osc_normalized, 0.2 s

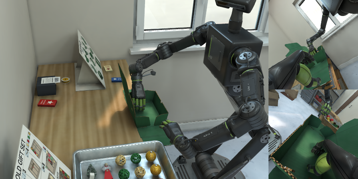R 473 -73 817, 0 0 -100, 1 100 0, 43, tips 15 18 124, 21 75 125, 4 75 125, -13 76 122, -28 78 110. L 398 253 865, 8 -64 -76, -8 76 -65, 62, tips 15 -8 124, 21 -85 126, 4 -85 125, -13 -86 122, -27 -88 109. Base. Camera 806 1357 1791, -17 -85 -51, -98 19 2

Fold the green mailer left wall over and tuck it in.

[0.000, 0.000, 0.000, 0.000, 0.000, 0.000, 0.14, 0.000, 0.000, 0.000, 0.000, 0.000, 0.000, 0.000, 0.000, 0.000, 0.000, 0.000, 0.000, 0.000, 0.000, 0.000, -0.004, 0.038, -0.155, -0.098, -0.008, 0.052, -0.30, 0.000, 0.000, 0.000, 0.000, 0.000, 0.000, 0.000, 0.000, 0.000, 0.000, 0.000, 0.000, 0.000, 0.000, 0.000, 0.000, 0.000, 0.000]
